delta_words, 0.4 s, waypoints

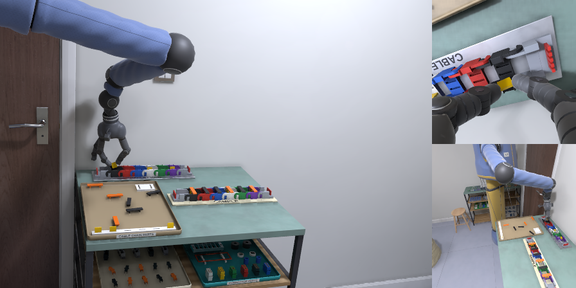R -347 648 1808, 7 97 21, -99 5 10, 48, tips 0 -15 176, 15 19 181, -15 91 178. Base. Camera 717, 3 29 96, 100 -10 0

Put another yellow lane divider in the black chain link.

R down 11 tipaway 0 close 15t500507498i500490497m500500500 B500500500
